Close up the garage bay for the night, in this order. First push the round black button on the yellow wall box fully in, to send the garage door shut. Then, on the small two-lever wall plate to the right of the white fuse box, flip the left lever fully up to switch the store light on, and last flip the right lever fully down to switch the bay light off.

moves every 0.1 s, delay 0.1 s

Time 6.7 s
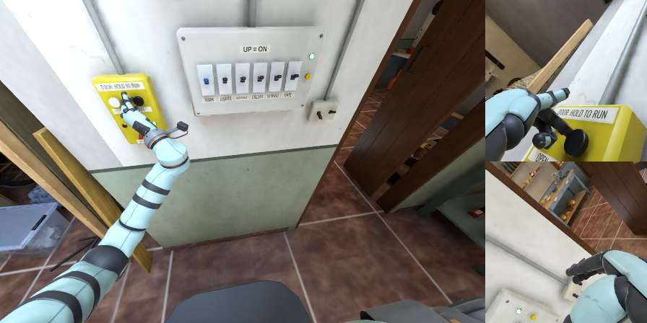C545 R585501315429507570567538564081t513490603i518589604m503590605e632551246 L423552364471478593575556536000t541426576i512446607m505463562e420608275

L499498501t486538491i497508498
Lt486538491i498509498
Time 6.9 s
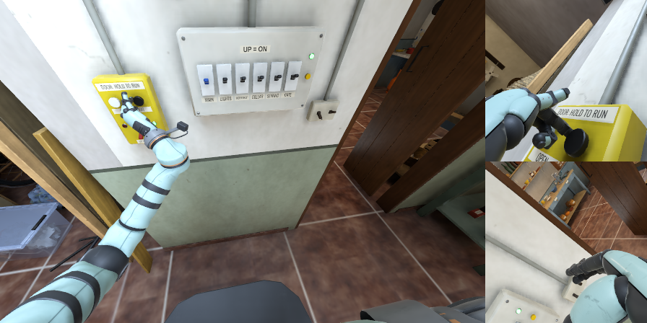C545 R585501315429507570567538564081t513490603i518589604m503590605e633551246 L423552365471478593575556536000t541426576i512446607m505463562e420608276

L499499500t486538491i498510497
Lt485540490i498512497
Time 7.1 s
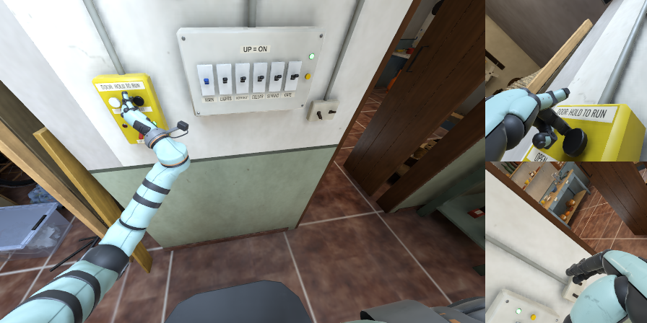C544 R585501316429507570567538564081t513490603i518589604m503590605e633551246 L423552365471478593574556536000t541426576i512446607m505463562e420608276

Lt485539490i498513497
Lt486538491i498514496
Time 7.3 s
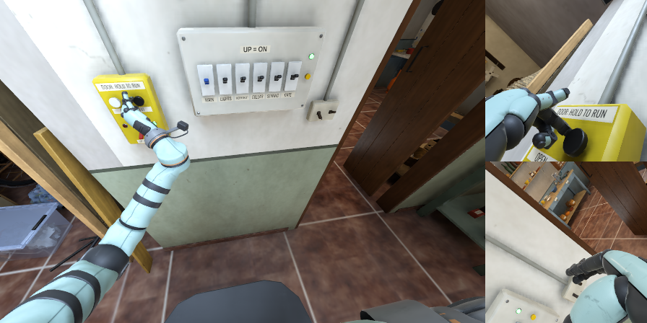C544 R585501316429507570567538564081t513490603i518589604m503590605e633551247 L422552365471478593574556536000t541426576i512447607m505463562e420608276

L499499501t486538491i498515496
L499499502t485539490i499516495
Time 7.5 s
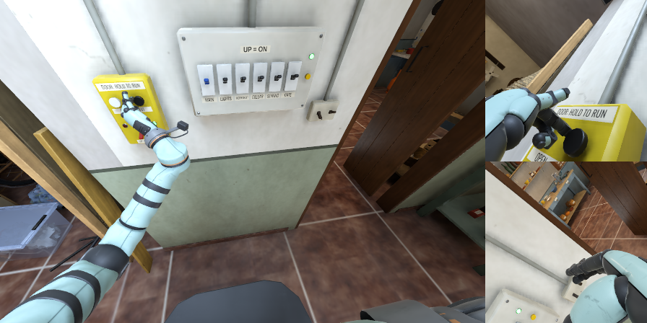C544 R585501316429507570567538564081t513490603i518589604m503590605e633551247 L422552365471478593574556537000t541426576i512447607m505463562e420608276

Lt486538491i499517495
Lt486538491i500518495
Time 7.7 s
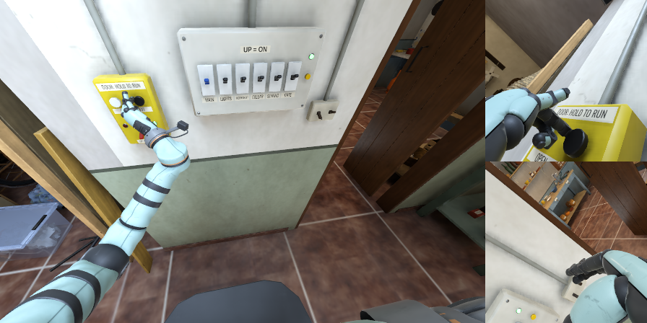C544 R585501316429507570567538564081t513490603i518589604m503590605e633551247 L422552366471478593574556537000t541426576i512448607m505463562e420608276

Lt485539490i501518494
Lt486538491
Lt486538490i504521493
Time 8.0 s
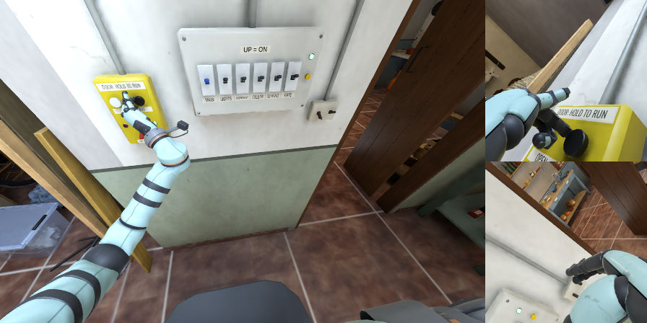C544 R585501316429507570567538564081t513490603i518589604m503590605e633551247 L422552366471478593574556537000t541426576i512449607m505463562e420608276

Rt515507502i501506498m500503500 L500500503t484539490i500523492
Rt540533497i502517491m500513497 Lt485539490
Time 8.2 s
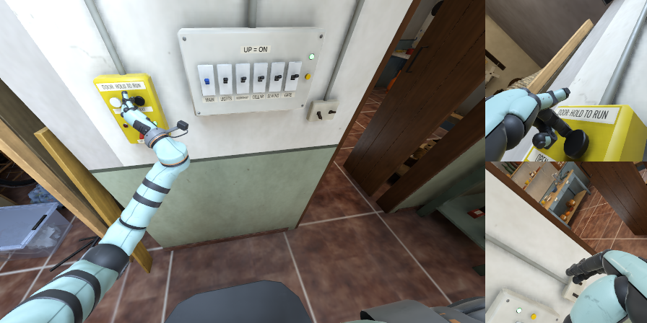C544 R585501316429507570567538564081t513490603i518589604m503590605e633551247 L422552366471478593574556537000t541426576i514450607m505463562e420608276

Rt550558483i503524485m500523493 Lt485537490i495522491
Rt532575466i504526480m500529487 Lt483536491
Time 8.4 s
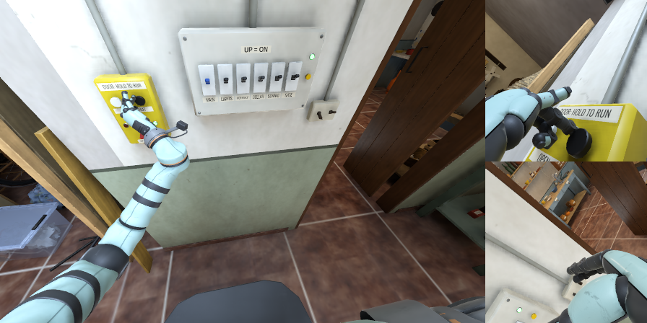C544 R585501316429507570567538564079t540507604i519598600m503598604e634551247 L421553366470478593575555537000t545427575i524455606m505463562e421608276

Rt497569462m500522487 Lt481537490
Rt482545474i502508491 L509499504t482536491
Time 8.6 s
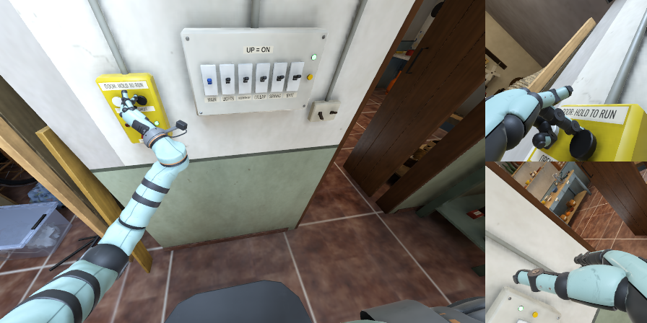C544 R585501316429507570567538564050t568554581i521615587m503618596e634551247 L422552366470478593575555537000t545427575i524457606m505463562e422608277

Rt488517490i500501498m500508492 Lt482535491
Rt495502500i497491509m500499501 Lt481536490
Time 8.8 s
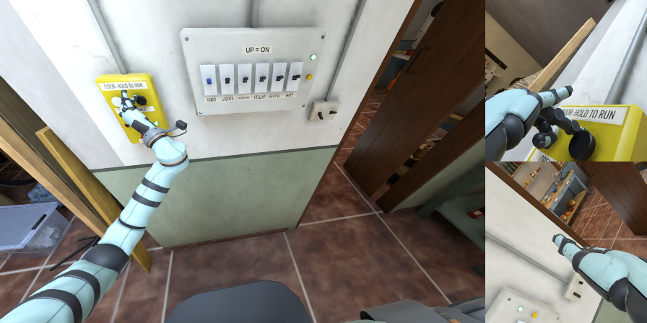C544 R586501316429507570567538564027t554583565i522619583m503624590e634551247 L422552366470478593575555537000t545427575i524457606m505463562e421608277

Rt495489509i492466522m500468516 Lt482535491i488515493
Rt488477510i493439523m500426507 Lt482535491
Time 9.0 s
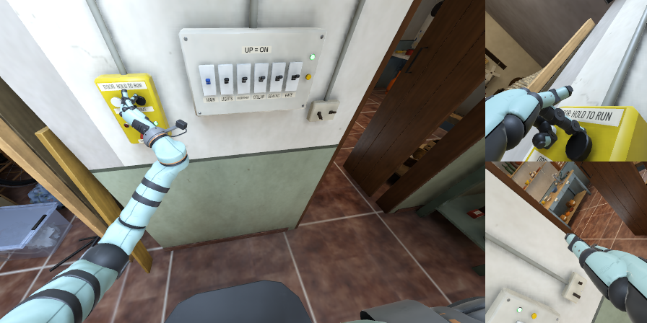C544 R586501315429507570567538564024t552582566i521615588m503624591e633551247 L422552366471478593575555537000t545427575i524457606m505463562e421608277

Rt478467505i496434512m502421475 L505502503t482535491i489515493
Rt473465495i499456501m502447460 Lt481536490i488516493
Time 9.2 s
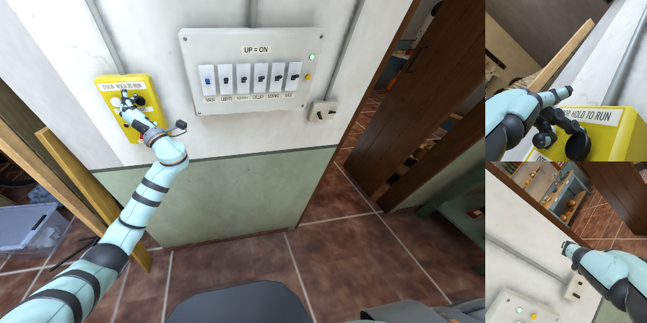C544 R586501315429507570567538564000t543569575i515575607m503571603e633551247 L422552366471478593575555537000t545427575i524456606m505463562e421608277

Rt480474493m502481470 Lt481536490i486517492
Rt488485497 Lt481536490i488516493
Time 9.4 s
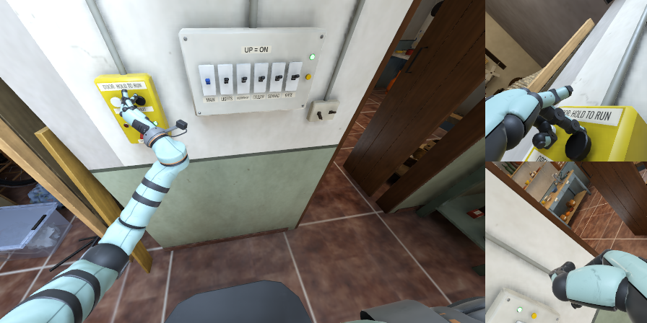C544 R585501316429507570567538564000t526548571i514547606m505539571e633551247 L422552366471478593575555537000t545427575i525456606m505463562e421608277

Rt496496498i500497499m500499494 Lt482534491i488516492
R503501503t498497499i500496499 Lt482535491i489516493
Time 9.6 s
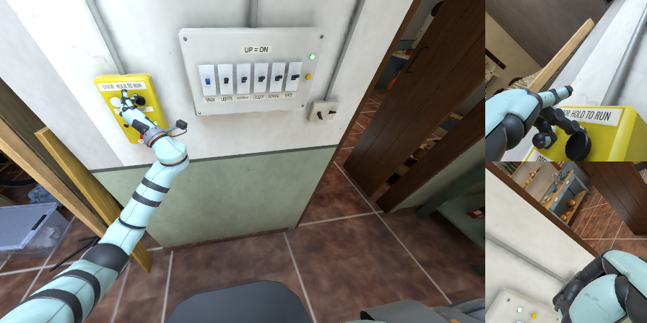C544 R585501316429507570567538564000t519539569i514544605m505537566e633551247 L422552366471478593575555537000t545427575i525456606m505463562e421608277

R505509508503498498500 Lt482534491
R507518513507495495500i500496499 Lt482534491
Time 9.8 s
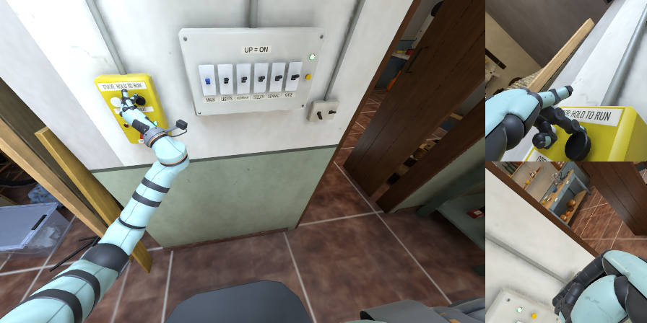C544 R586502316429507570567537564000t519538568i514542605m505537563e634554247 L422552366471478593575555537000t545427575i525456606m505463562e421608277

R509526517511493493500t499499499 Lt482535491
R510532521513493492500i500499500 Lt482534491i488518492
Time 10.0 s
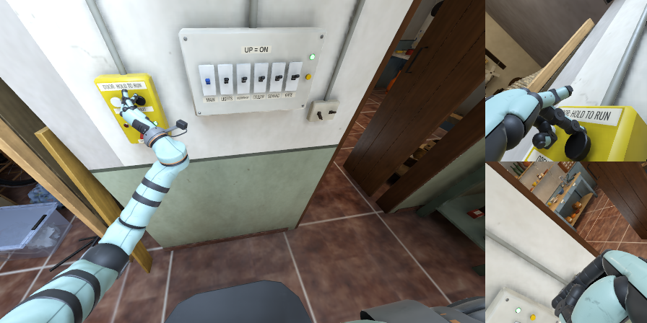C544 R587506319426506567566529570000t518537568i514540604m505537562e633562246 L422552366471478593575555537000t545427575i525456606m505463562e421608277

R509536523514493493500i500501500 Lt481535490i488517492
R508537525515494493500 Lt482534491
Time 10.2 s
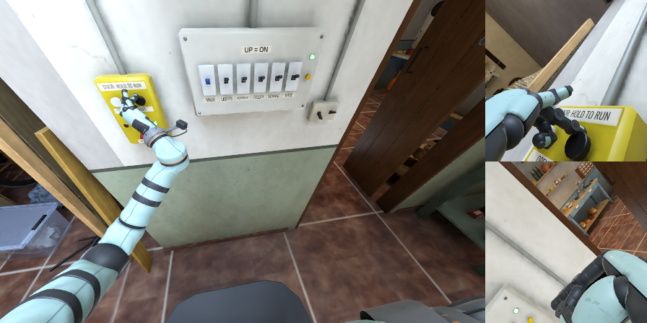C544 R589514324423504563563517576000t518537567i515539604m505537562e631573244 L422552366471478593575555537000t545427575i525456606m505463562e421608277

R508539526516495493500 L504502503t482534491i488518492
R507541528516497494500 Lt482534491i489518491
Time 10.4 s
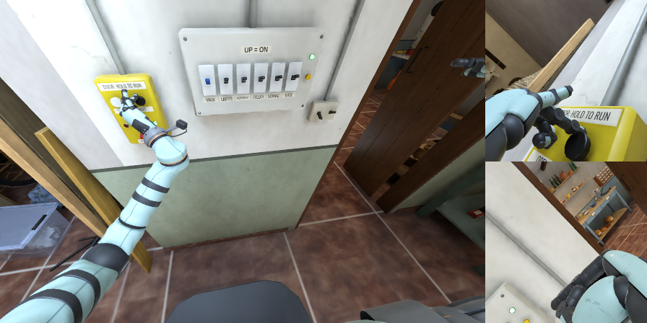C544 R590522329420501560560504580000t518537567i515538604m505537562e628585244 L422552366471478593575555537000t545427575i525456606m505463562e421608277

R506541529516500495500i500501501 Lt482534491i489517492
R504542530516502495500 Lt482534491i489518492
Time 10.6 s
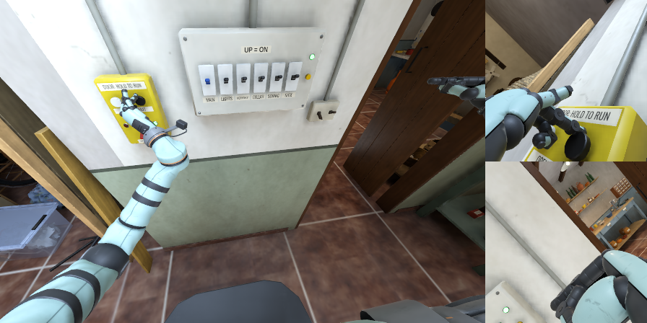C544 R591532335419497559559491581000t518537568i515538604m505537562e622595245 L422552366471478593575555537000t545427575i524456606m505463562e421608277

R502542531515504495500 Lt482534491i489517492
R500541531515507496500i499502501e468537509 Lt482534491i489519491
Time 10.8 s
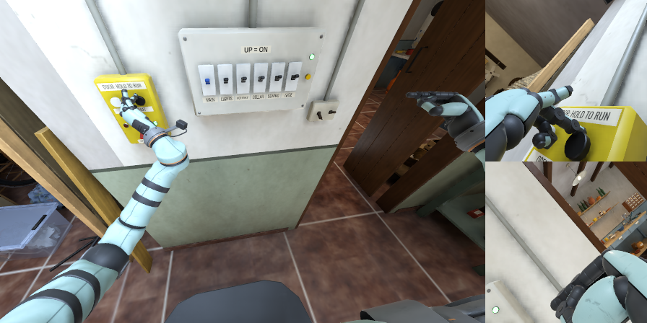C544 R591541341420492559559479577000t518537567i515539604m505537562e616604246 L422552366471478593575555537000t545427575i525456606m505463562e421608277

R499539530514510497500e466535511 Lt482534491i488518491
R497537529512512497500e467529511 Lt482534491
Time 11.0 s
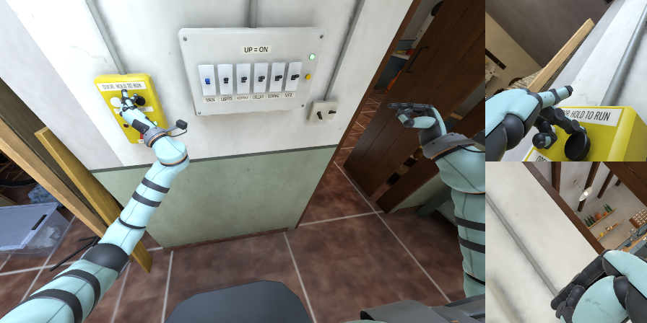C544 R591550348423487563563468571000t518537567i514540605m505537562e608611248 L422552366471478593575555537000t545427575i524456606m505463562e421608277

R496534527511513497500e466525511 Lt482534491
R495531526510514498500e463523513 Lt482534491i489519491
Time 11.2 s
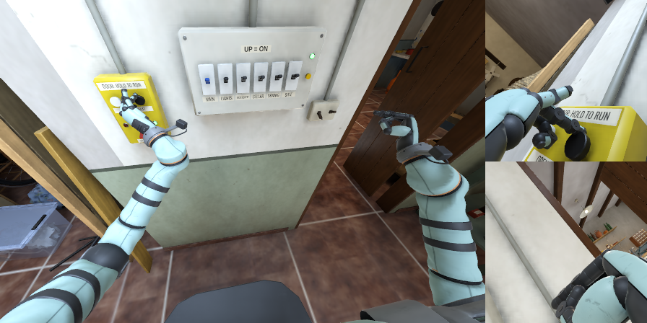C544 R590558354429483569569460561000t518537567i514540604m505537562e601617251 L422551366471478593575555537000t545427575i524456606m505463562e421608277

R494529525508516498500e459522515 Lt482534491i489516493
R494526523506517498500e456520516 Lt482534491i489518491
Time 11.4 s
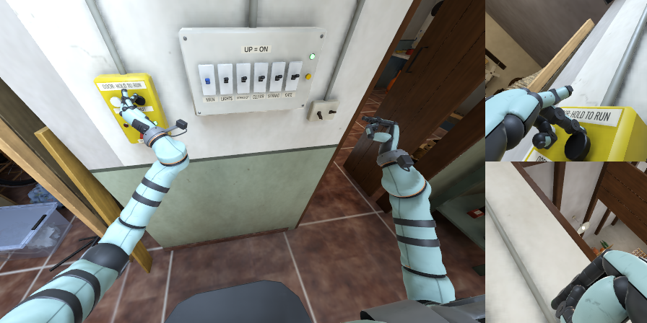C544 R589564360437479575574455549000t518537567i515540604m505537562e592622254 L422552366471478593575555537000t545427575i524456606m505463562e421608277

R492524521505517498500 Lt482534491i489517492
R492522520504517498500 Lt482534491i489519491
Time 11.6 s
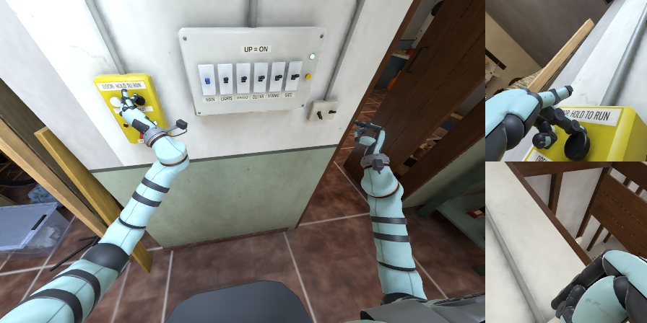C544 R587570365447476581579451537000t518537567i515540604m505537562e583625258 L422551366471478593575555537000t545427575i525456606m505463562e421608277

R492520520502517499500 Lt482534491i489517492
R492518519502518499500 Lt482534491i489518491
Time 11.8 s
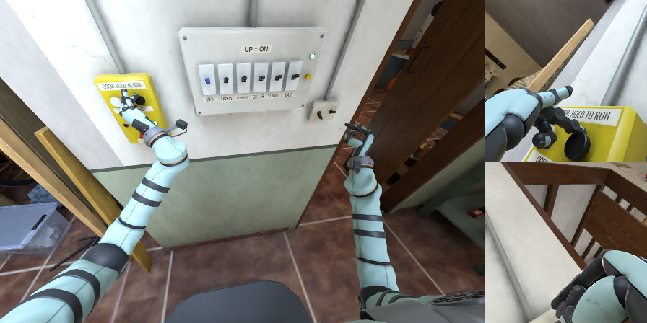C544 R586575369458474587582449525000t518537567i515540604m505537562e573627262 L422551366471478593575555537000t545427575i524456606m505463562e421608277

R491517518501518498500 Lt482534491i489517492
R491516517500517498500 L504501503499500500500t482534491i489518491
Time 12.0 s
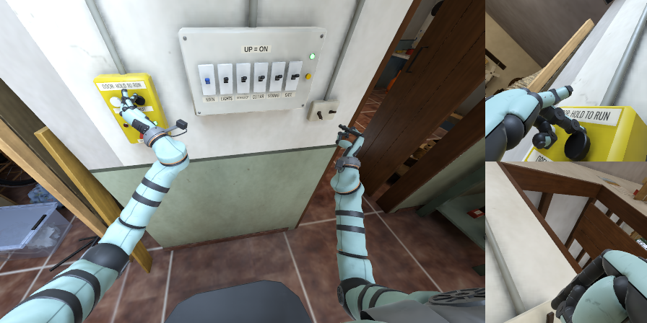C544 R584578373470473592584448512000t518537567i515540604m505537562e563628265 L422552366471478593575555537000t545427575i525456606m505463562e421608277

R493512514500514499500 Lt482534491i488516492
R495508510499511499500 Lt481535490i489518492
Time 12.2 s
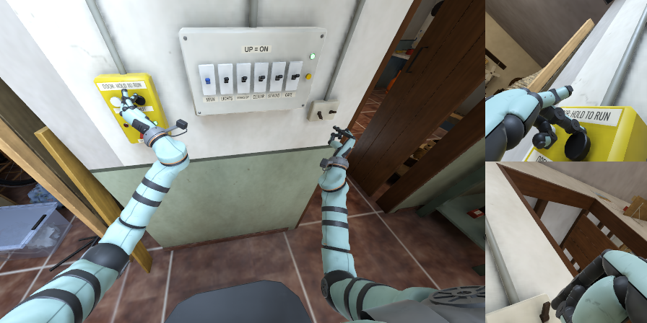C544 R582582377481473595584446502000t518537567i515540604m505537562e556627268 L422551366470478593575555537000t545427575i524456606m505463562e421608277

R498505506499506500500 Lt482534491i488516492
L504502503t481535490i489517492
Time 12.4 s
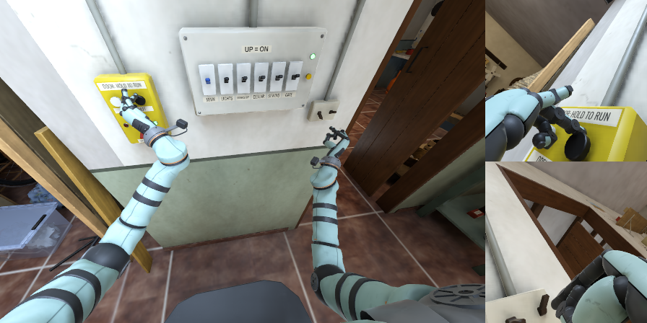C544 R581583378488474596584445496000t518537567i515540604m505537562e553626270 L422551366470478593575555537000t545427575i524456606m505463562e421608277

Lt482534491
Lt482534491
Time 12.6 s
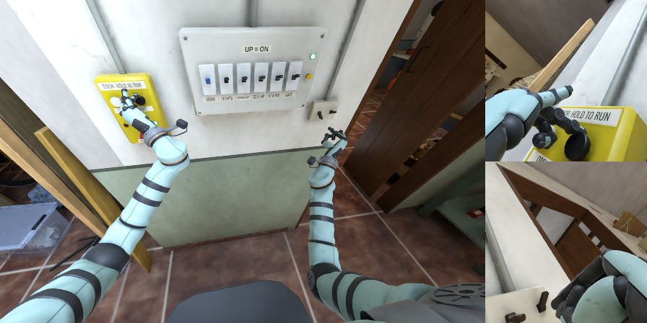C544 R581584378488474596584446496000t518537567i515540604m505537562e553626270 L422551366470478593575555537000t545427575i525456606m505463562e421608277

Lt481535490
Lt482534491
R503500501 Lt482534491
R504500502 Lt482534491
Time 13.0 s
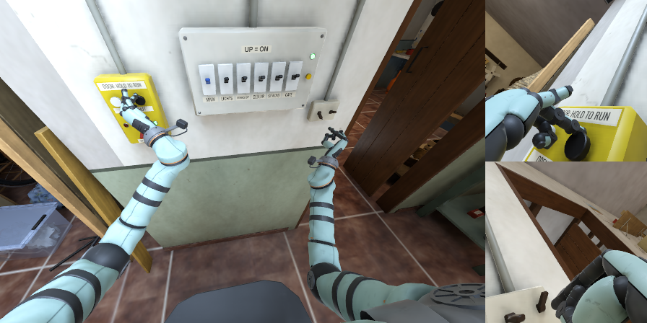C544 R581584378488474596584446496000t518537567i515540604m505537562e553626270 L422551366470478593575555537000t545427575i525456606m505463562e421608277

R504500502 Lt481535490
Lt481535490
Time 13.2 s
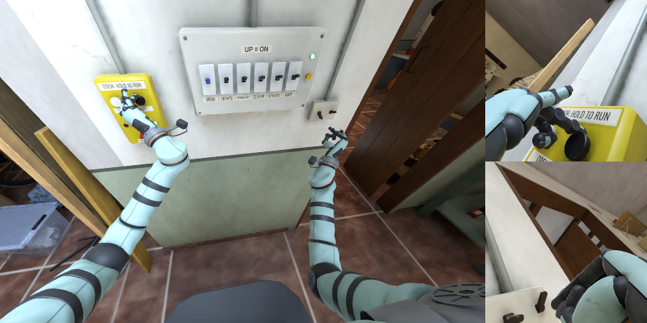C544 R581584379488474596584446496000t518537567i515540604m505537562e553626270 L422551366470478593575555537000t545427575i525456606m505463562e421608277

Lt482534491
Lt481535490i489518491
Lt481535490
Lt482534491
Lt481535490i487517492
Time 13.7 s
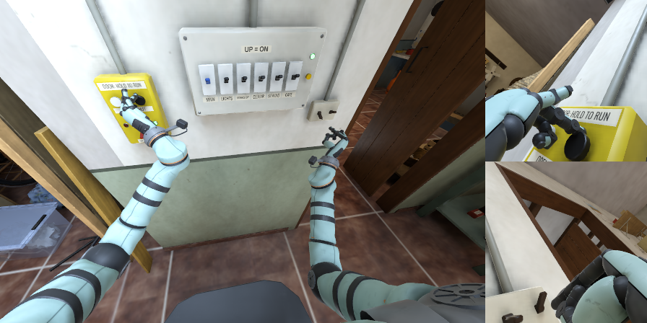C544 R581584379488474596584446496000t518537567i515540604m505537562e553626270 L422552366470478593575555537000t545427575i525456606m505463562e421608277

Lt482534491i489518491
Lt482534491i488516492
Lt481535490i489516493
Lt482534491i488517492
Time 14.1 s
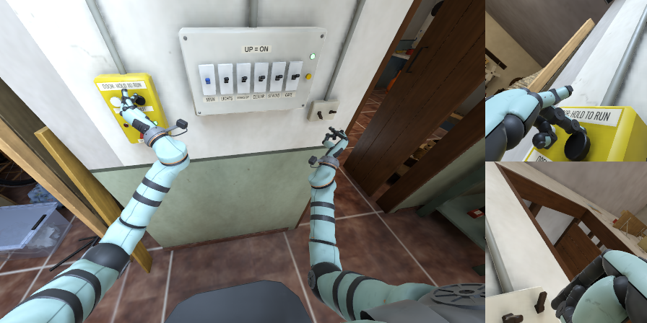C544 R581584379488474596584446496000t518537567i515540604m505537562e553626270 L422551366470478593575555537000t545427575i525456606m505463562e421608277

Lt482534491i488516493
Lt481535490
Lt482534491
Lt481535490i488517492
Lt482533491
Lt481535490
Lt481535490
Lt482533491
Lt482534491i489517492
Lt482533491
Lt482534491
Lt482533491
Lt481535490
Lt482534491i489519491
Lt482533491
Lt482534491i489518491
Lt482534491
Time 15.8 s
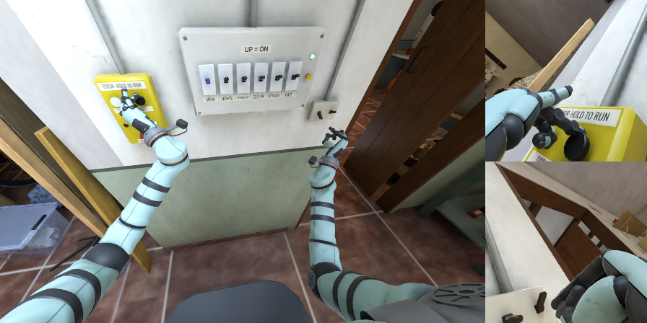C544 R581584379488474596584446496000t518537567i515540604m505537562e553626270 L422551366470478593575555537000t545427575i524456606m505463562e421608277

Lt482534491
Lt482534491
Lt482534491i490519491
Lt482534491i489517492
Lt482534491i490519491
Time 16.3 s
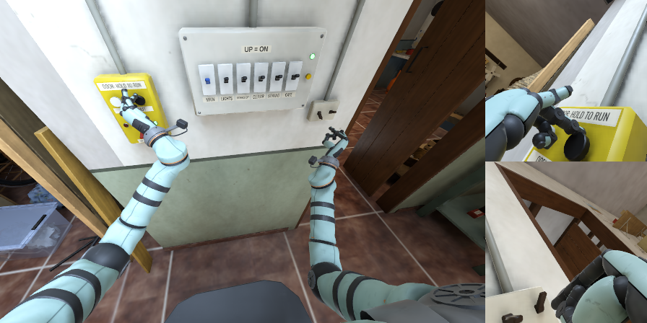C544 R581584379488474596584446496000t518537567i515540604m505537562e553626270 L422551366470478593575555537000t545427575i525456606m505463562e421608277

Lt482534491i489518492
Lt482534491i489519491
Lt481535490i489518491
Lt481535490
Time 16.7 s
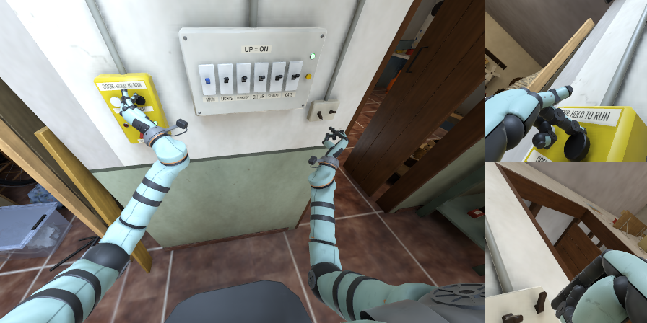C544 R581584379488474596584446496000t518537567i515540604m505537562e553626270 L422551366470478593575555537000t545427575i524456606m505463562e421608277

Lt482534491
Lt482534491i489517492
Lt482534491i489519491
Lt482534491i489517492
Lt482534491i489519491
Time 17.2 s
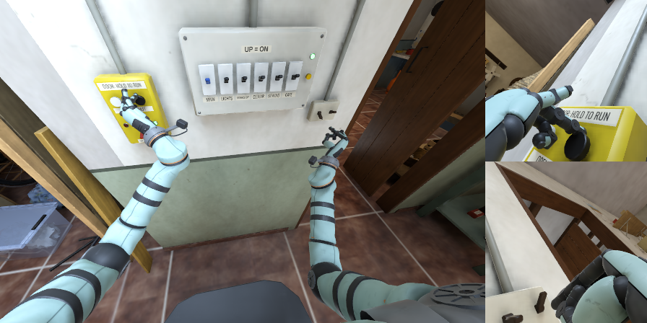C544 R581584379488474596584446496000t518537567i515540604m505537562e553626270 L422551366470478593575555537000t545427575i524456606m505463562e421608277

Lt482534491i489517492
Lt481535490i489519491
Lt481535490i489518491
Lt481535490
Lt482534491
Lt482534491i489517492
Lt481535490i489519491
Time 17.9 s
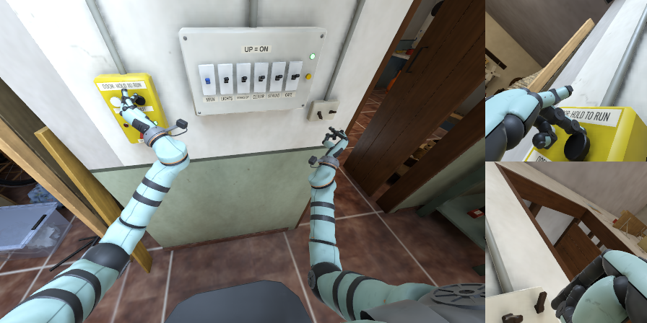C544 R581584379488474596584446496000t518537567i515540604m505537562e553626270 L422551366470478593575555537000t545427575i524456606m505463562e421608277

Lt481535490i489517492
Lt482533491i489518491
Lt482534491
Lt481535490
Lt481535490i489519491
Lt481535490i489517492
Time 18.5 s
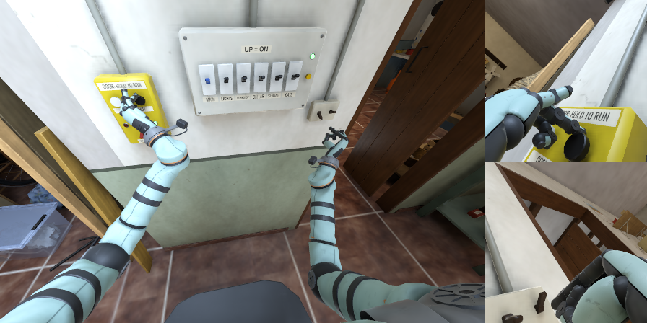C544 R581584379488474596584446496000t518537567i515540604m505537562e553626270 L422551366470478593575555537000t545427575i524456606m505463562e421608277

Lt482534491i489519491
Lt482534491i489518491
Lt482533491
Lt481535490
Lt481535490
L503502501t481535490i489519491
L505502494t482534491i489517492
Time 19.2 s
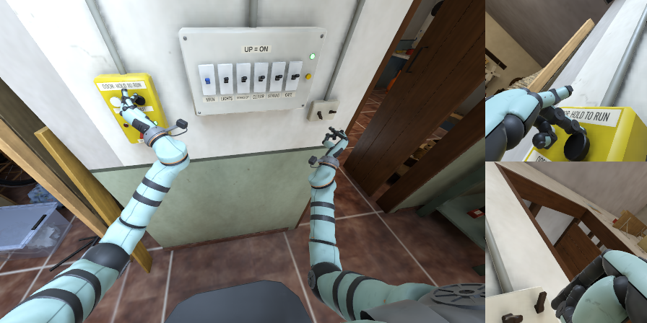C544 R581584379488474596584446496000t518537567i515540604m505537562e553626270 L422551366470478593575555537000t545427575i524457606m505463562e421608277

L506503484t481535490i489519491
L507503472t482534491i489518491
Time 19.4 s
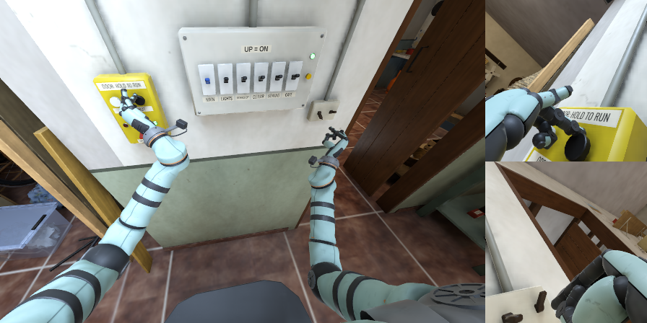C545 R581584378488474596584446496000t518537567i515540604m505537562e553626269 L422551363471478593575555537000t545427575i525456606m505463562e421609274

L508502467t482534491
L504498479t481535490i496500500
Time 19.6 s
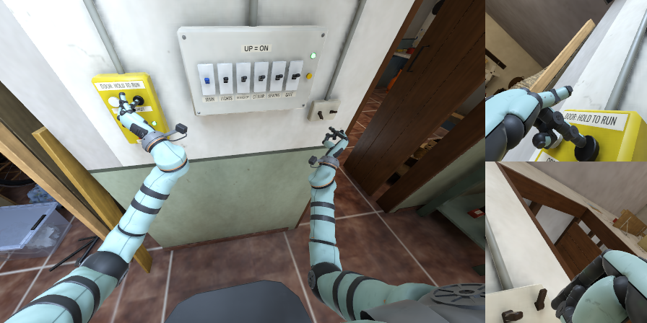C545 R581584378488475596584446496000t518537567i515540604m505537562e553626268 L424553356471479593575556536000t545427575i517470600m505463562e420613269

L500498492t483533491i494491504
Lt483533491i494494502
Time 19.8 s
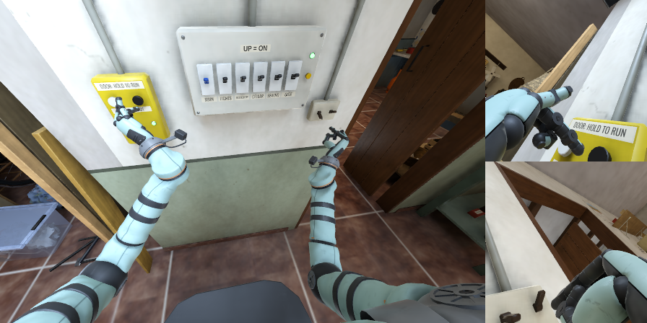C545 R581584378488474596584446496000t518537567i515540604m505537562e553626269 L424552354471479593575556536000t544427575i516465602m505463562e420614269

Lt483535490i495497500
Lt485534491i496501499
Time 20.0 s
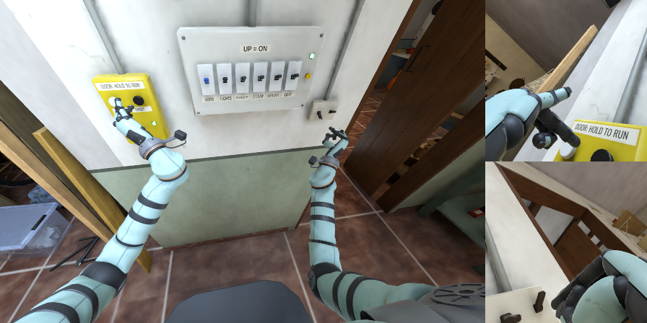C545 R581584378488474596584446496000t518537567i515540604m505537562e553626269 L424552354471479593575556536000t543426576i514457605m505463562e420613269

Lt485534491i496502499
L501498498t484536490e497498501
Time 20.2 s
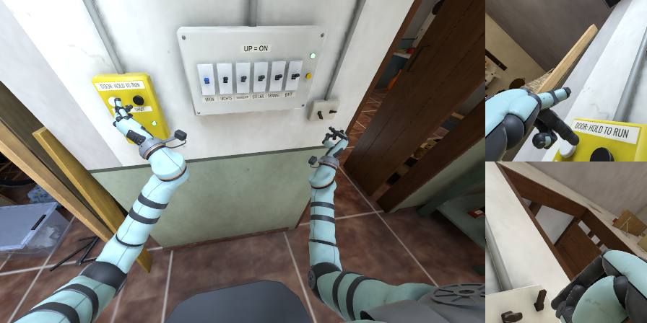C545 R581584378488474596584446496000t518537567i515540604m505537562e553626269 L424553354471479593575556536000t542426576i513454606m505463562e420613268

L502498498t485535491
Lt486534491i497507498
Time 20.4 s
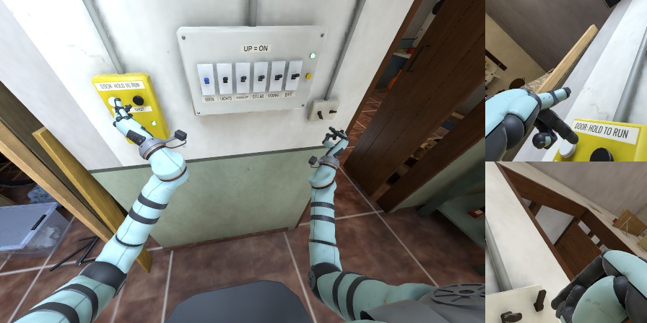C545 R581584378488474596584446496000t518537567i515540604m505537562e553626269 L424552354471478593575556536000t542426576i513453606m505463562e420613269

Lt484536490
Lt484536490i497506498
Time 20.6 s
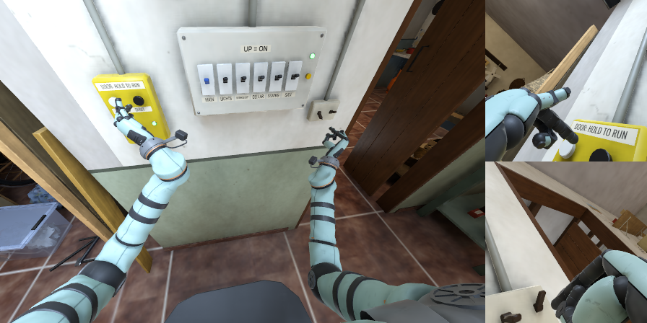C545 R581584378488474596584446496000t518537567i515540604m505537562e553626269 L425552354471478593575556536000t542426576i513454606m505463562e420613269

Lt485535491i497505498
L501499502t485535491
L503500508t484536490
